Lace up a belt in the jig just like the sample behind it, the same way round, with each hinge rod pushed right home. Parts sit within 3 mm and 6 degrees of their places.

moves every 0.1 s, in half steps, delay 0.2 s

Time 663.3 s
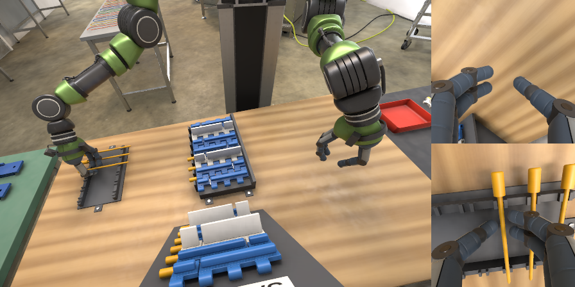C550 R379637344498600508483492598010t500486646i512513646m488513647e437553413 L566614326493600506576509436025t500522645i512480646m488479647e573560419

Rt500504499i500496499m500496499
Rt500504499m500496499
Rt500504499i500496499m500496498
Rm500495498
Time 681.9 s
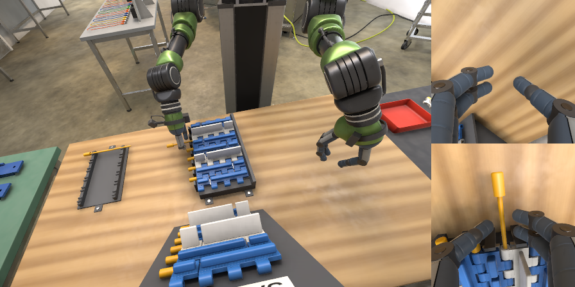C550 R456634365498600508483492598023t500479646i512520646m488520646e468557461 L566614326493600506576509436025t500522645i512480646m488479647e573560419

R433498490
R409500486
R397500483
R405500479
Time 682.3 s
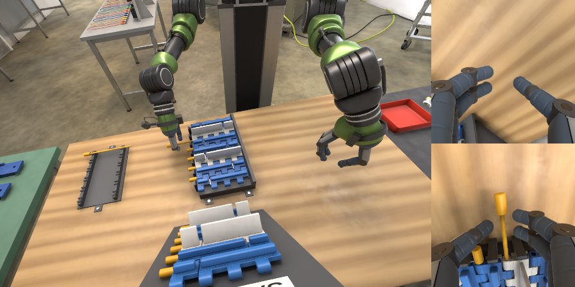C550 R447634364499600508483492598023t500479646i512520646m488520646e470558457 L566614326493600506576509436025t500522645i512480646m488479647e573560419

R428500475
R456500472
R483500470
R502498476
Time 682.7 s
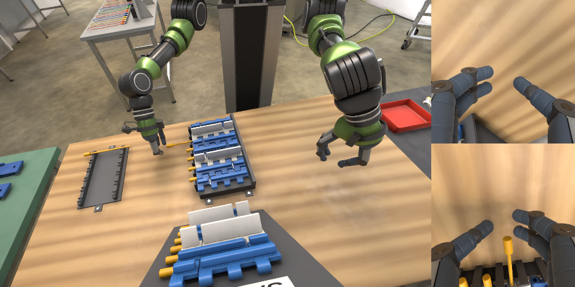C550 R434634360499600508483492598023t500479646i512520646m488520646e469559448 L566614326493600506576509436025t500522645i512480646m488479647e573560419

R519498488
R534498499
R548498506
R557498511
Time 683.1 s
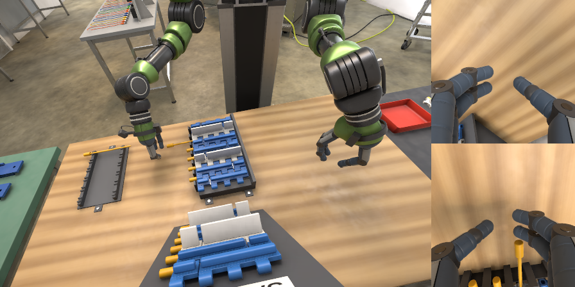C550 R435634357498600508483491598023t500479646i512520646m488520646e468559447 L566614326493600506576509436025t500522645i512480646m488479647e573560419

R563498514
R565498514
R565498514
R559498511
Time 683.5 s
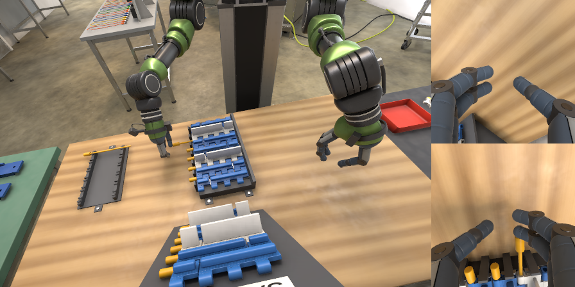C550 R444634358498600508483491598023t500479646i512520646m488520646e468559450 L566614326493600506576509436025t500522645i512480646m488479647e573560419

R547498508
R534500507
R522500506
R514500505
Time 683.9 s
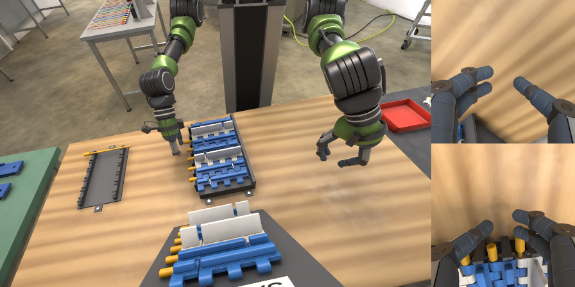C550 R453634360498600508483491598023t500479646i512520646m488520646e467558455 L566614326493600506576509436025t500522645i512480646m488479647e573560419

hold
hold
hold
R492496499t500504500i500496500m500496500
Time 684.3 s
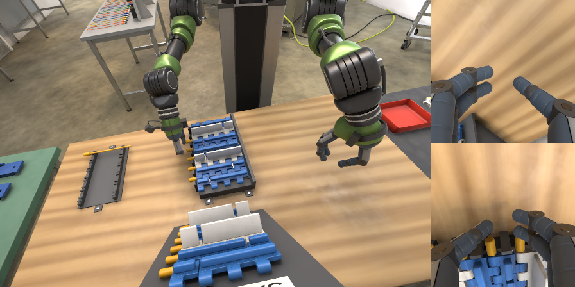C550 R455634360498600508483492598023t500479646i512520646m488520646e467558456 L566614326493600506576509436025t500522645i512480646m488479647e573560419

R482492498t500505500
R476478498i500496500m500496500
R468466501t500503499i500498500m500498500
R440466503t500505498i500496499m500496499
R407478508t500502500i500499500m500499500
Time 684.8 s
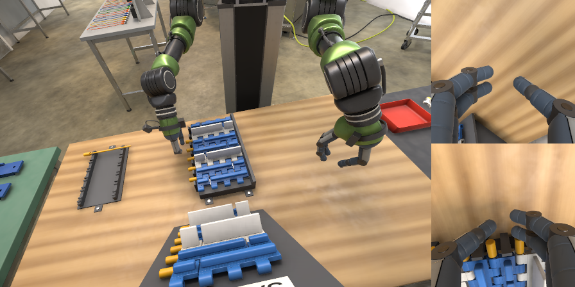C550 R453633360499600508483492598016t500483646i512516646m488516646e467558455 L566614326493600506576509436025t500522645i512480646m488479647e573560419

R379492507t500504499i500498499m500498499
R365502508t500498501i500501501m500501501
R359504507t500497501
R357506509
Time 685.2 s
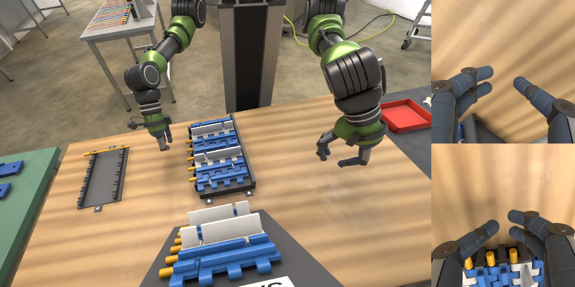C550 R438629360499600508483492598009t500487644i512514646m488514646e470559450 L566614326493600506576509436025t500522645i512480646m488479647e573560419

R357506509
R359506509
R359506509
R361506510
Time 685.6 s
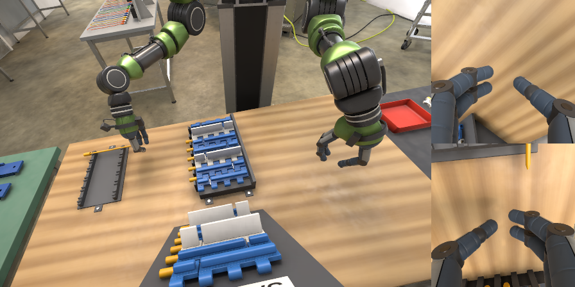C550 R415630361499600508483492598014t500484646i512515647m488515647e465560439 L566614326493600506576509436025t500522645i512480646m488479647e573560419

R359506509
R363506508
R375510507
R395516507
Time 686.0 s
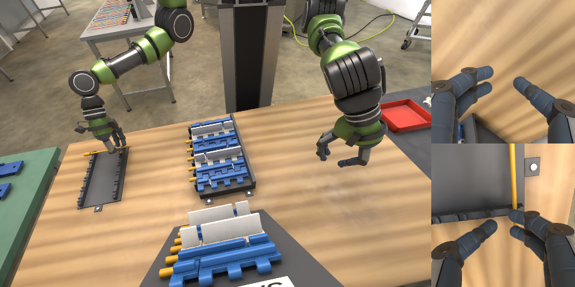C550 R393632362499600508483492598014t500484646i512515647m488515647e453559429 L566614326493600506576509436025t500522645i512480646m488479647e573560419

R429522506
R463522505
R488518503
R500512502
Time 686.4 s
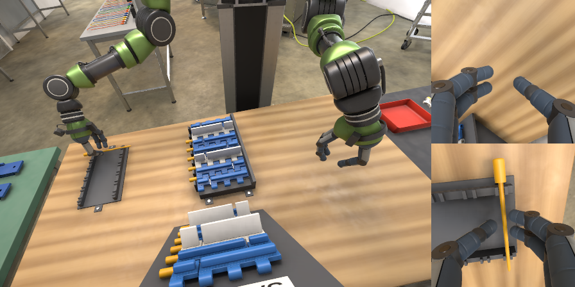C550 R377634363499600508483492598014t500484646i512515647m488515647e444557424 L566614326493600506576509436025t500522645i512480646m488479647e573560419

hold
hold
R502500500
hold
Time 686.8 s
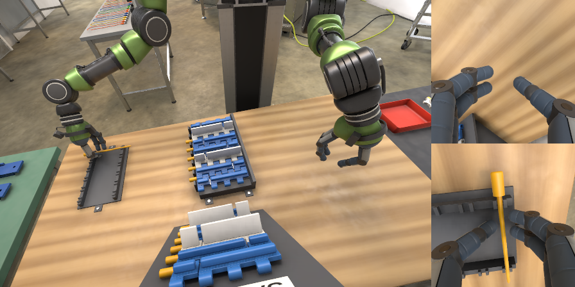C550 R375637363499600508483492598014t500484646i512515647m488515647e442556423 L566614326493600506576509436025t500522645i512480646m488479647e573560419

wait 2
Rt500503500i500496499m500496499
hold
Rt500503500i500496499m500496499
Rt500504499i500496499m500496499
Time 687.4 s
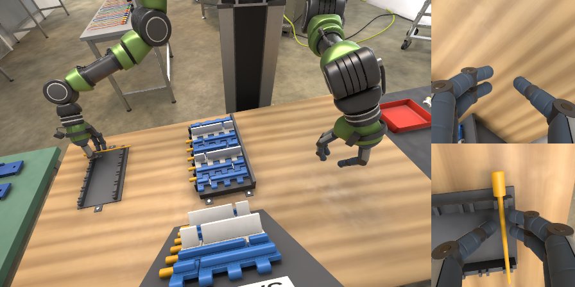C550 R375637363498600508483492598010t500486646i512513646m488513646e442556423 L566614326493600506576509436025t500522645i512480646m488479647e573560419

Rt500504499
Rt500504499i500497499m500497499
Ri500497499m500497499
Rt500503500
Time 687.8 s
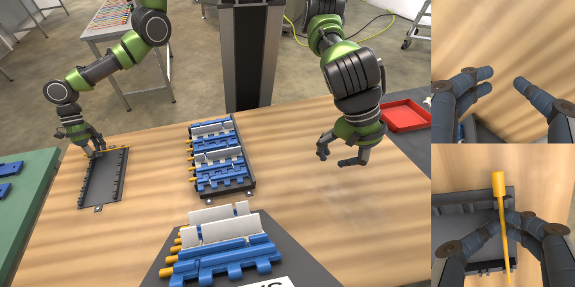C550 R375637363498600508483492598004t500489645i512510646m488510646e442556423 L566614326493600506576509436025t500522645i512480646m488479647e573560419

Ri500497499m500497499
Ri500496499m500497499
Rt500505498
Rt500506497m500496499
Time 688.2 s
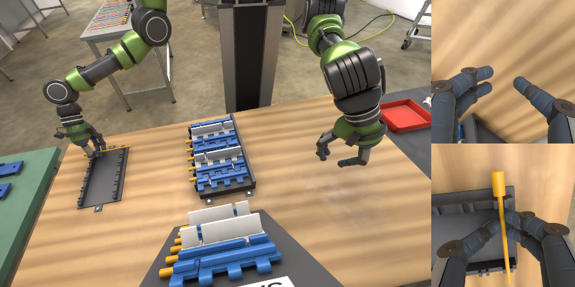C550 R376637363498600508483492598003t500489646i512509646m488509646e442556423 L566614326493600506576509436025t500522645i512480646m488479647e573560419

Ri500496498
hold
R502496502
R502492502
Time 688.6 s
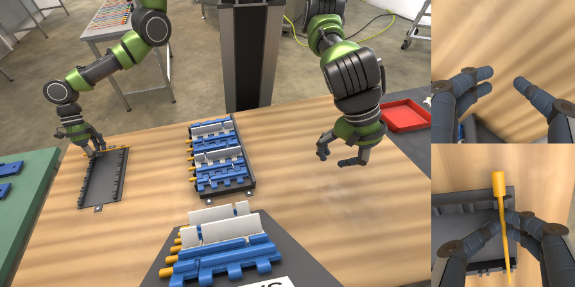C550 R375637363498600508483492598002t500490645i512509646m488510646e442556423 L566614326493600506576509436025t500522645i512480646m488479647e573560419

R502486502
R502480502
R508476503
R524474504
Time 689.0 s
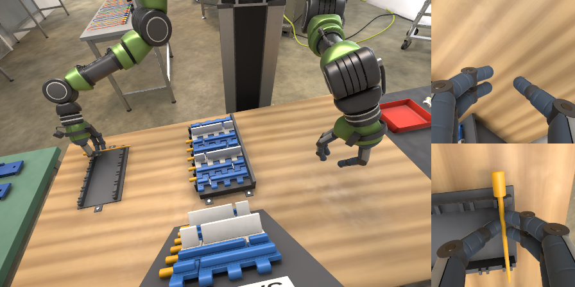C550 R376635363498600508483492598002t500490645i512509645m488510646e443556423 L566614326493600506576509436025t500522645i512480646m488479647e573560419

R549478508
R583486513
R613494518
R635498522
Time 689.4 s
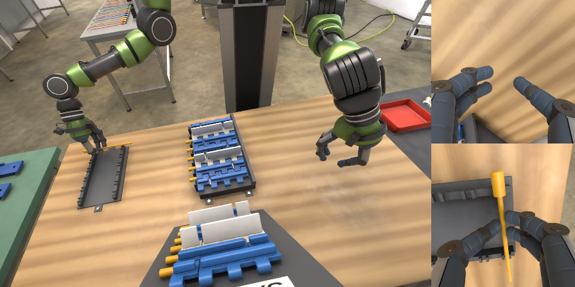C550 R381632364498600508483492598002t500490645i512509645m488510646e448558426 L566614326494600506576509436025t500522645i512480646m488479647e573560419

R647500523
R650502524
R649502523
R643502523
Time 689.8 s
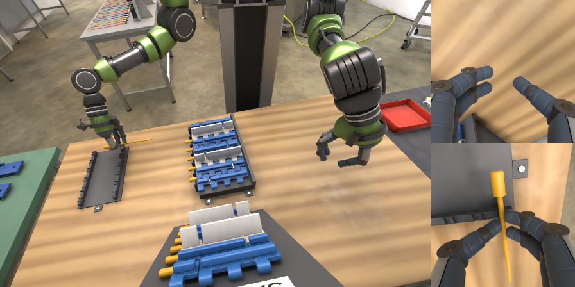C550 R404632367498600508483491598002t500490645i512509645m488510646e464560438 L566614326493600506576509436025t500522645i512480646m488479647e573560419

R629504522
R605508517
R573508513
R541506508
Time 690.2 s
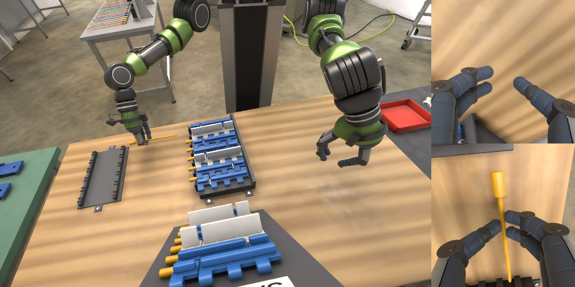C550 R425633370498600508483491598002t500490645i512509645m488510646e473559451 L566614326493600506576509436025t500522645i512480646m488479647e573560419

hold
hold
hold
hold
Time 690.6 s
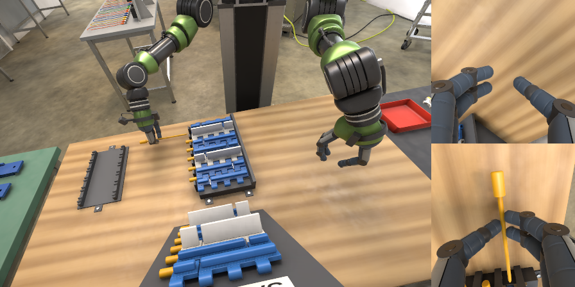C550 R430634371498600508483491598002t500490645i512509645m488510646e475558454 L566614326493600506576509436025t500522645i512480646m488479647e573560419

R508500505500502496500
R514500505501502494500
R522500506
R526500506
R534500507
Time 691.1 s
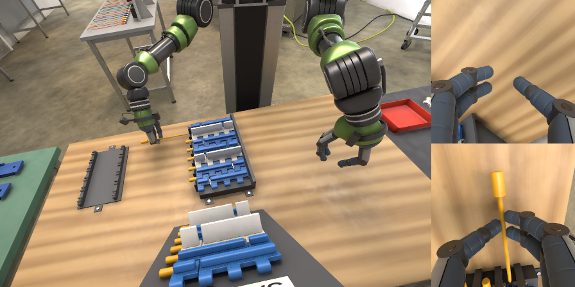C550 R432634371501600509484492598002t500490645i512509645m488510646e475558454 L566614326493600506576509436025t500522645i512480646m488479647e573560419

R541500510
R555498511
R569498514
R577498515
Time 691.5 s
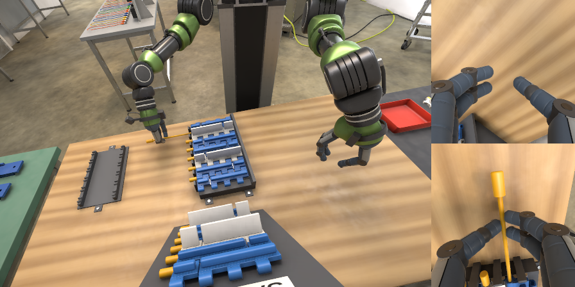C550 R438634372501600509484491598002t500490645i512509645m488510646e475557458 L566614326493600506576509436025t500522645i512480646m488479647e573560419

R581500515
R573500515
R561500512
R539498508
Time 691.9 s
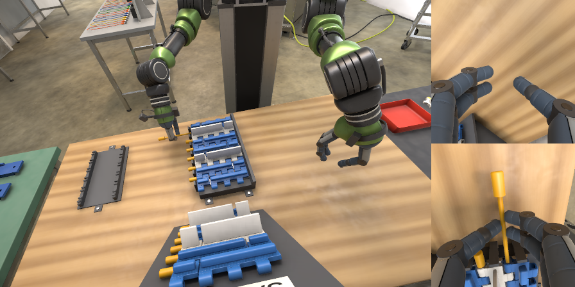C550 R450634374501600509484491598002t500490645i512509645m488510646e473555466 L566614326493600506576509436025t500522645i512480646m488479647e573560419

hold
hold
R502500502
hold
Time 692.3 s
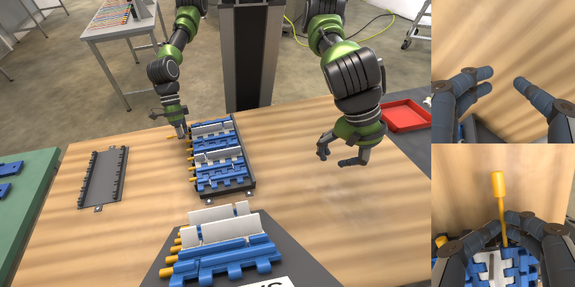C550 R455634375501600509484492598002t500490645i512509645m488510646e471554469 L566614326493600506576509436025t500522645i512480646m488479647e573560419

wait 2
Rt500504499i500497499m500497499
Rt500501500i500499500m500499500
R498498502t500499500i500501500m500501500
Rt500498500i500502500m500502500
Rt500497500i500504500m500504500
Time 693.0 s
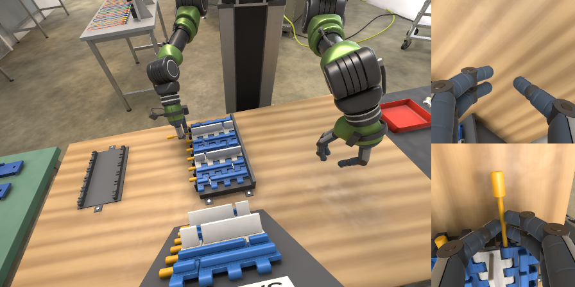C550 R455634375501600509484492598003t500490645i512509646m488510646e471554469 L566614326493600506576509436025t500522645i512480646m488479647e573560419

Rt500496500i500505500m500505500
Rt500491500i500508500m500508500
Ri500506501
Ri500505501
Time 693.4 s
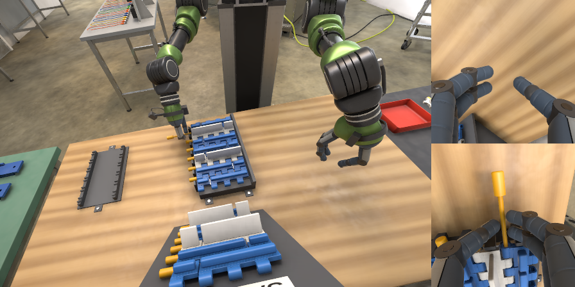C550 R455634375501600509484492598011t500486646i512514646m488514646e472554468 L566614326493600506576509436025t500522645i512480646m488479647e573560419

hold
hold
R498500502
R496500500
R486500499500500502500
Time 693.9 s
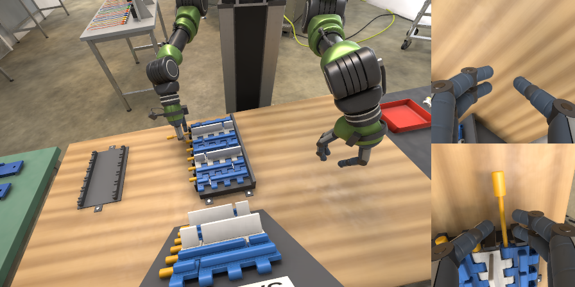C550 R454634375501600509484492598023t500479646i512520647m488519646e472554468 L566614326493600506576509436025t500522645i512480646m488479647e573560419

R472498496499498506500
R446498493
R421498489
R403500485
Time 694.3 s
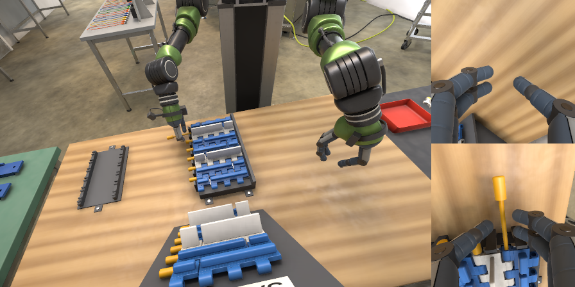C550 R452634375500600509483491598023t500479646i512520647m488519646e473555467 L566614326493600506576509436025t500522645i512480646m488479647e573560419

R397502483
R416502478
R442502473
R471500469
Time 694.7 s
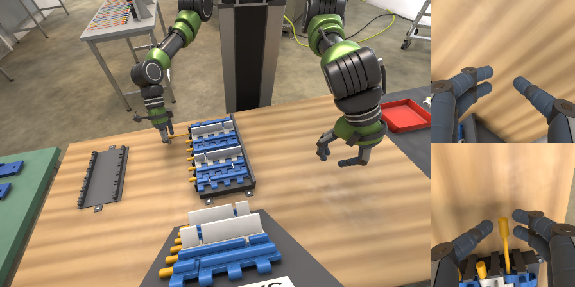C550 R437634372499600508483492598023t500479646i512520647m488520646e475557457 L566614326493600506576509436025t500522645i512480646m488479647e573560419

R493498471
R510498481
R525498492
R542500504
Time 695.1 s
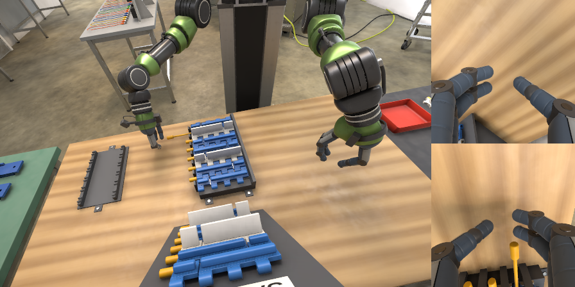C550 R432634368499600509483491598023t500479646i512520647m488520646e473558453 L566614326493600506576509436025t500522645i512480646m488479647e573560419

R553498511
R561498514
R563498512
R565500514
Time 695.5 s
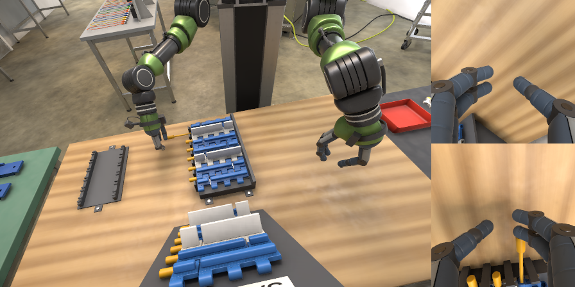C550 R437634367498600509483491598023t500479646i512520647m488520646e472558455 L566614326493600506576509436025t500522645i512480646m488479647e573560419

R563498512
R553498511
R539498508
R526498506
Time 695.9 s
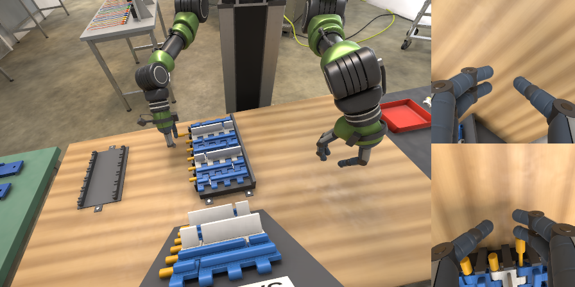C550 R448634369498600509483491598023t500479646i512520647m488520646e471556462 L566614326493600506576509436025t500522645i512480646m488479647e573560419

R518498506
hold
hold
hold
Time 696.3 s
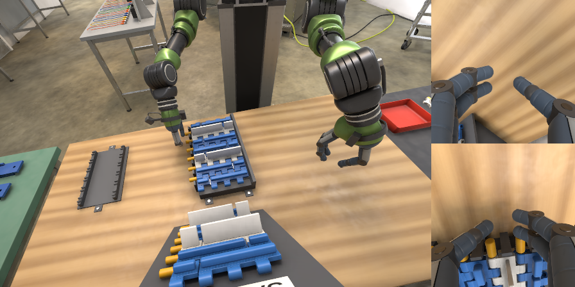C550 R453634370498600509483491598023t500479646i512520647m488520646e470556464 L566614326493600506576509436025t500522645i512480646m488479647e573560419

Rm500501501
hold
hold
hold
